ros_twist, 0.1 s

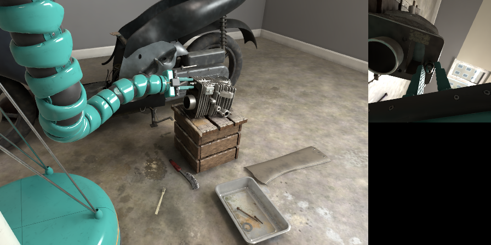R 697 -297 433, 75 -63 -19, 45 28 85, 22. Camera -267 -632 884, 79 30 -54, 35 -94 0

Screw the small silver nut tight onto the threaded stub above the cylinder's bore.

twist: {linear: {x: 0.000, y: 0.000, z: 0.000}, angular: {x: -1.62, y: 1.36, z: 0.39}}
gripper: {position: 0.022}
